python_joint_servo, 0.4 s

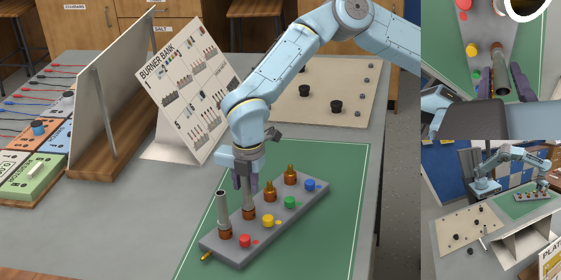R joints -9 53 48 79 -62 78 -40, 557 341 110, 0 0 -100, 98 -19 0, 31. Torso joints 518. Base. Camera 261 1320 860, 31 -80 -52, -95 -30 -11
arm.servo_j([-0.159, 0.918, 0.833, 1.371, -1.083, 1.369, -0.694])
arm.gripper.move(0.031)
torso.move(0.518)
base.move(0.000, 0.000, 0.000)

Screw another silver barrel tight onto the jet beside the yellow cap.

arm.servo_j([-0.127, 0.936, 0.889, 1.381, -1.141, 1.392, -0.987])
